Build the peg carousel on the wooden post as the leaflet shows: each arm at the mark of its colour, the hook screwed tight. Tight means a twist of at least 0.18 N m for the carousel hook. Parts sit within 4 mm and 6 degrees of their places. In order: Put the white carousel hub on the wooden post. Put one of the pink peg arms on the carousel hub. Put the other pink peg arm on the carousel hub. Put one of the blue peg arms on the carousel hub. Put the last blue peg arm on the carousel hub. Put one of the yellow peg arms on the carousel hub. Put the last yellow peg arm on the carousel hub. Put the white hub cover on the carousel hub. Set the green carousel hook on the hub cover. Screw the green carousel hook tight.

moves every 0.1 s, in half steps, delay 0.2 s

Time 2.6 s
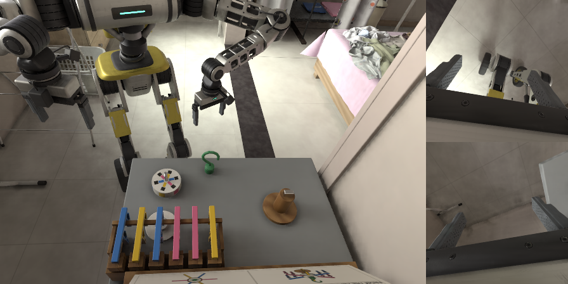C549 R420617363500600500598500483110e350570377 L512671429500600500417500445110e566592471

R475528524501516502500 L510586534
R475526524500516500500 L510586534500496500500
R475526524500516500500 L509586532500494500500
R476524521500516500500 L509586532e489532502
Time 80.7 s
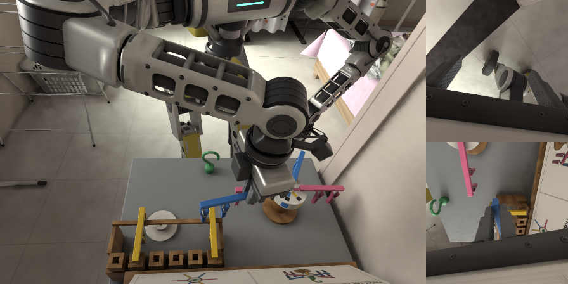C549 R528605308500600501528501404011e458539327 L597694410500600500423500436110e639589439

R547500512500460500500
R548500514500460500500
R546502515500462500500
R546504515500462500500
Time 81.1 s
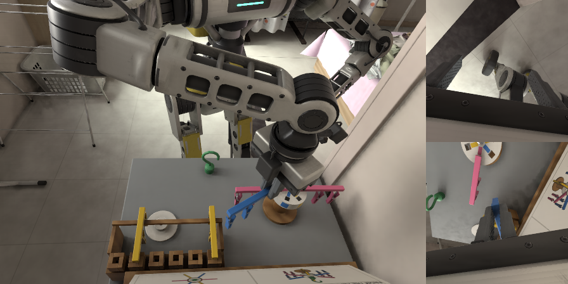C549 R538605311500600500555500416011e466540326 L597694410500600500423500436110e639588439

R544512516499462498500
R540522517499462498500
R532536515500466500500e532512501
R528544513500470500500
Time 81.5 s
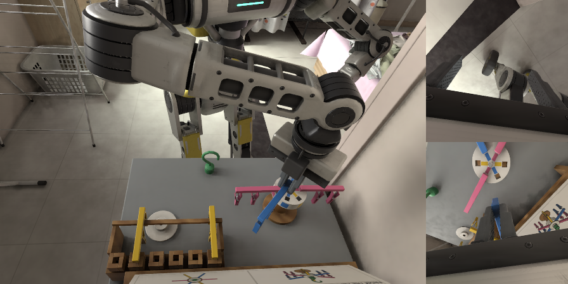C549 R546606314500600500574500433011e476541325 L597694410500600500423500436110e639588439

R522548512500476500500
R514544507500484500500
R507534503
R503522501
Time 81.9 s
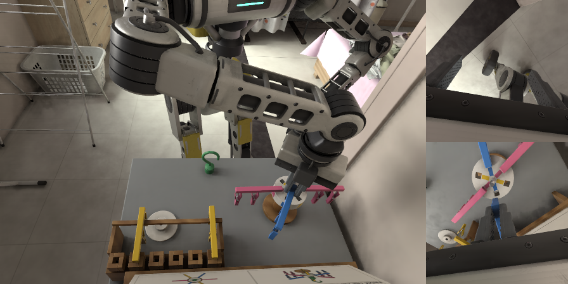C549 R553616317500600501588500453011e482545325 L597694410500600500423500436110e640589439

R501510502
R500502500
hold
hold
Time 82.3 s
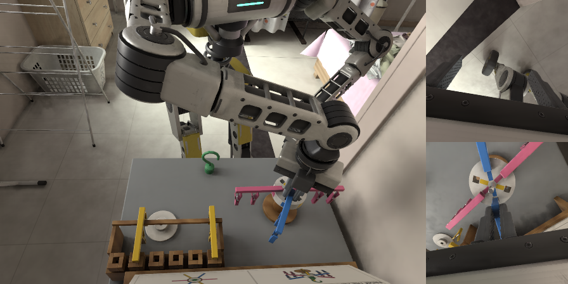C549 R554621318500600501589500454011e484548325 L597694410500600500423500436110e640589439

R500500500
R499502498
hold
R499504498
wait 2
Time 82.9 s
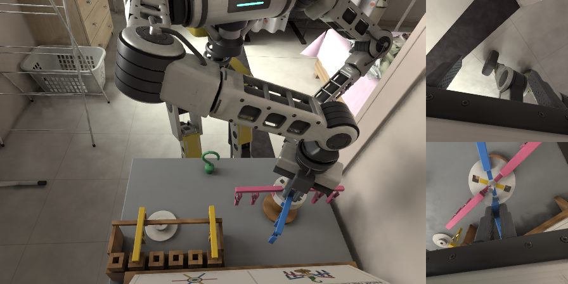C549 R553621317500600501589500454011e484548325 L597694410500600500423500436110e640589439

R500502500
hold
hold
hold
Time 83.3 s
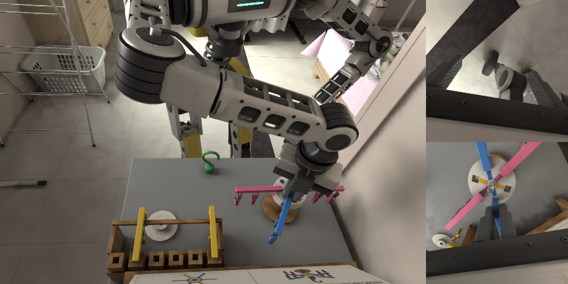C549 R553621317500600501589500454011e484549325 L597694410500600500423500436110e639589439

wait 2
R500504500
R499506498
R499506498
R500506500
R500508500
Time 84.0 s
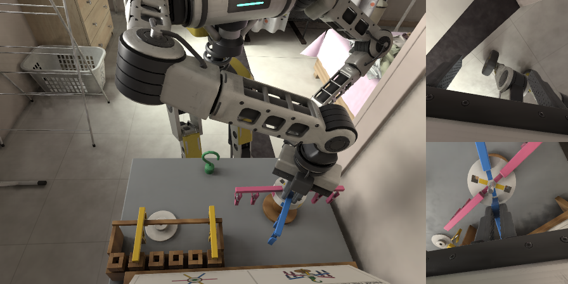C549 R553622317500600501589500454011e484549325 L597694410500600500423500436110e639589439

R499508498
R499504498
R499504498
hold
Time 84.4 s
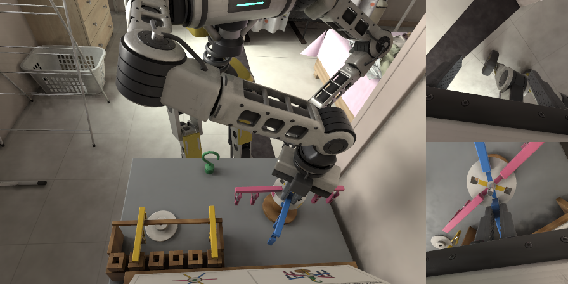C549 R553623317500600501589500454011e484550325 L597694410500600500423500436110e640589439

hold
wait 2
R499502498
R499506498
R499508498
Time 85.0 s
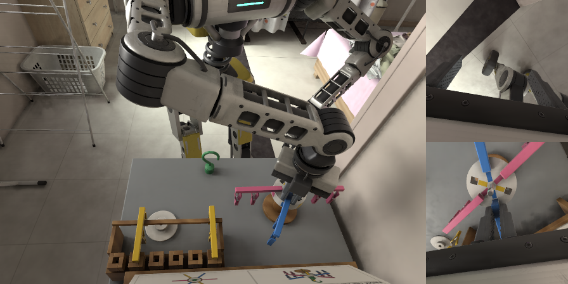C549 R553624317500600501589500454011e484550325 L597694410500600500423500436110e639589439

R502510499
R500512500
R500512500
R498510501
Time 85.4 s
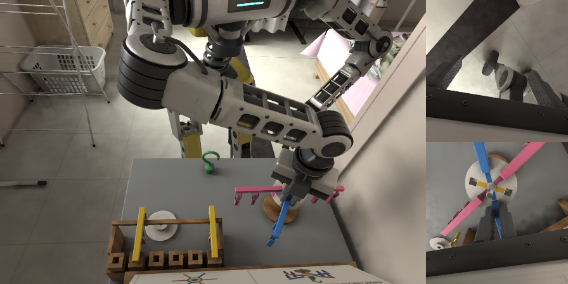C549 R553625317500600501589500454011e484551325 L597694410500600500423500436110e639589439

R499510498
R499508498
R499510498
hold
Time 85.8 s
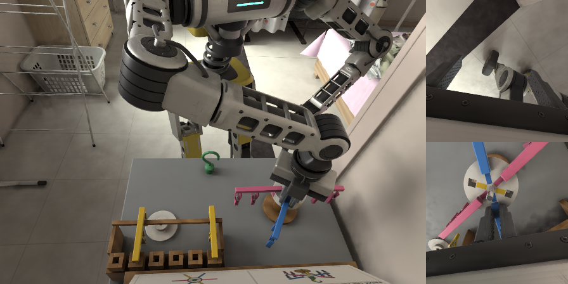C549 R553627317500600501589500454011e484552325 L597694410500600500423500436110e639589439

hold
hold
R499508498
R499506498
R499504498498500501514
R499504498498500501511
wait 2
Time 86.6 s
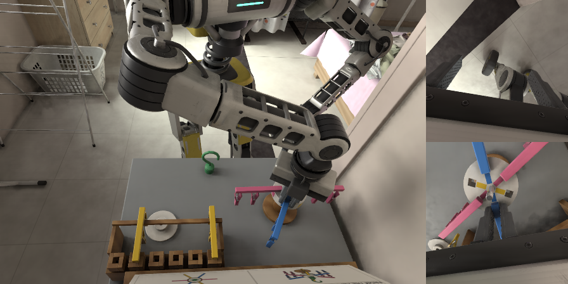C549 R553627317500600500589500454024e484552325 L597694410500600500423500436110e639589439

hold
hold
R501496502
R501484502
R500466500
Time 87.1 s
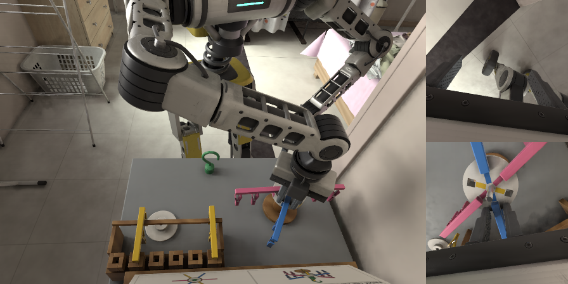C549 R553627317500600500589500454022e484552325 L597694410500600500423500436110e640589439

R496454498500498500500
R486452493500494500500
R474462486500490500500
R457478475500486500500
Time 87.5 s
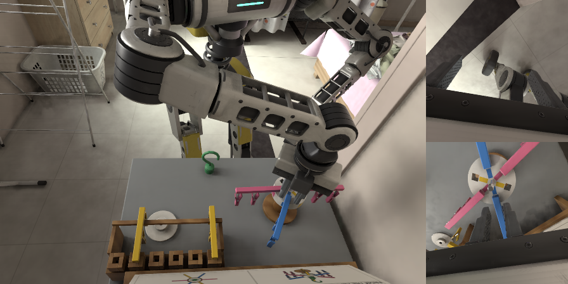C549 R553620317500600500589500455022e483549325 L597694410500600500423500436110e640589439

R446494466500482500500
R440500463500480500500
R437504463500480500500
R437504463500480500500
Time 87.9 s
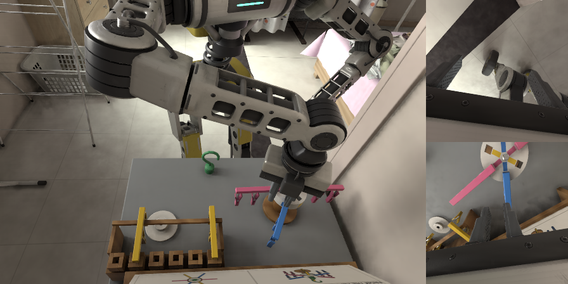C549 R543616311500600500594500465022e475547324 L597694410500600500423500436110e640589439

R437504463501478502500e453496505
R439504461501478502500
R437504460500478500500
R437508463500480500500
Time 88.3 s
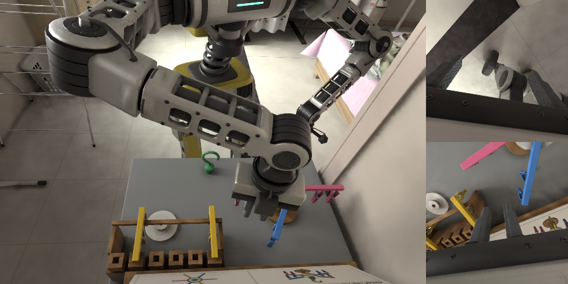C549 R529617303500600500598500481022e463547325 L597694410500600500423500436110e640588439

R441512465500480500500
R450526468500482500500
R461540470500484500500
R474550479498488501500
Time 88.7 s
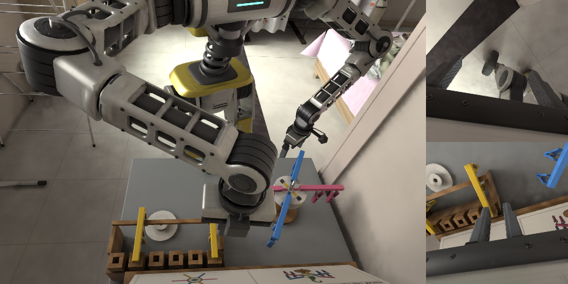C549 R518618296500600500600500494022e454548327 L597694410500600500423500436110e639589439

R483548485498492501500
R493538493
R499522498
R501510502
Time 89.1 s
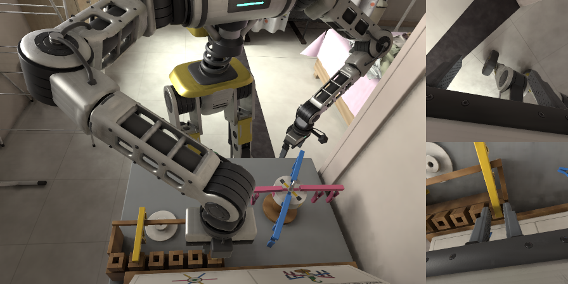C549 R511629291500600500600500504022e452553327 L597694410500600500423500436110e639589439

hold
hold
R500500500500500500494
R502500499
hold
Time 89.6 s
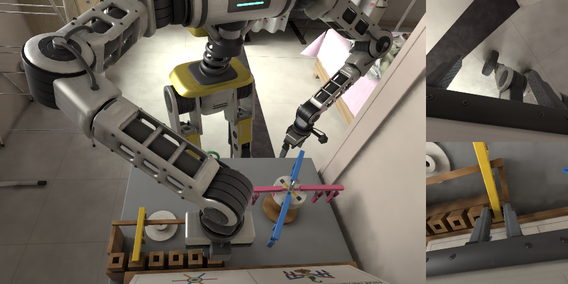C549 R511631291500600500600500504022e452554327 L597694410500600500423500436110e639589439

R503500501
R501500502500500500484
hold
hold
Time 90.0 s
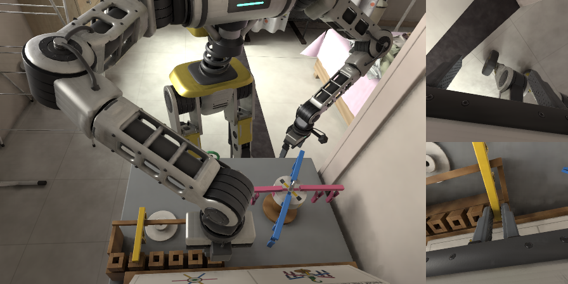C549 R512631291500600500600500504016e453554327 L597694410500600500423500436110e639589439

hold
R500492500
R500482500
R500462500
R500444500
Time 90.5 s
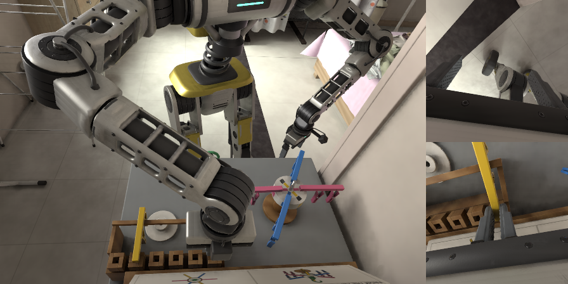C549 R512630291500600500600500504011e452554327 L597694410500600500423500436110e639589439

R501426502
R501418502e498458504
R504426502502504499500e502460503
R509440503502510499500e504474502
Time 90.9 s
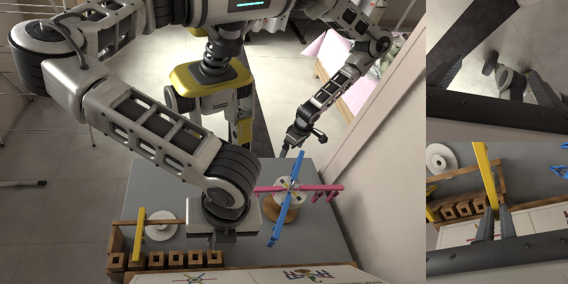C549 R512617291500600500600500504011e451550327 L597694410500600500423500436110e639589439

R514460507501520502500
R520476508501528502500
R524490511500534500500
R525496512500536500500
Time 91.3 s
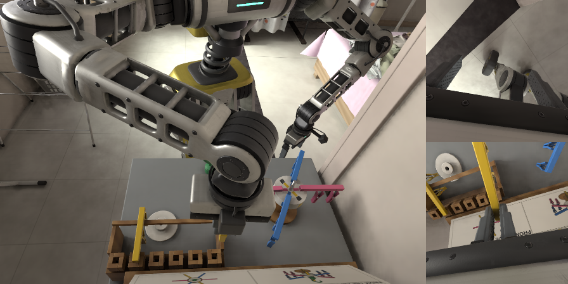C549 R514605292500600500600500494011e451543328 L597694410500600500423500436110e640589439

R526500514500538500500
R526500514500538500500
R525500512500538500500
R525500512500538500500
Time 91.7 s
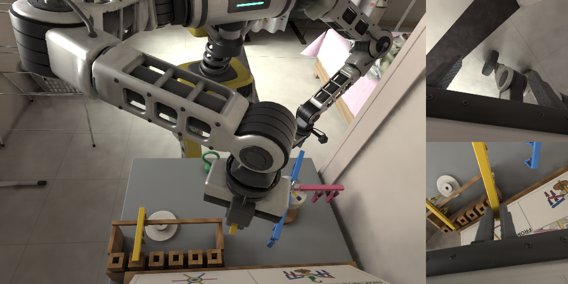C549 R519604294500600500595500470011e455542327 L597694410500600500423500436110e640589439

R527500511500538500500
R528500513500538500500
R525500512500540500500
R525500512499538498500
